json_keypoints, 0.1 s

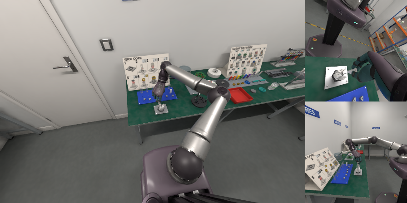R 492 17 920, 2 3 -100, -85 52 0, 5, tips 15 36 124, 24 56 125, 6 56 124, -10 41 61, -22 40 56. Base. Head -9 52. Camera 17 141 1518, 61 -9 -79, -15 -99 0
{"arm": {"points": [489.6, 13.7, 1040.2, 502.5, 10.3, 920.3, 481.3, 23.2, 920.3], "thumb": [14.8, 36.3, 124.4], "index": [24.1, 55.7, 125.3], "middle": [5.7, 56.4, 124.4], "ring": [-10.0, 41.1, 61.0], "little": [-21.7, 40.0, 55.6]}, "base": [0.0, 0.0, 0.000], "head": [-0.150, 0.901]}

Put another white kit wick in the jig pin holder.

{"arm": {"points": [489.0, 17.9, 1039.5, 501.6, 10.6, 920.0, 484.7, 21.1, 919.2], "thumb": [15.8, 41.2, 123.1], "index": [23.5, 53.2, 124.5], "middle": [5.6, 54.4, 123.4], "ring": [-10.1, 41.3, 60.7], "little": [-21.5, 40.0, 55.7]}}
